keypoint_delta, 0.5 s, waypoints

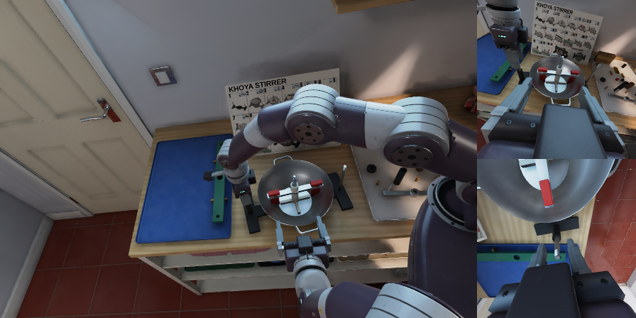R -120 789 429, -1 100 0, 19 0 -98, 42. L 34 709 282, -5 40 92, 100 0 5, 94. Base. Camera 937, -14 80 58, 98 18 0

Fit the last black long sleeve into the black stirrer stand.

R554435511501501499501501499 L500500500500500500500500500 B500500500
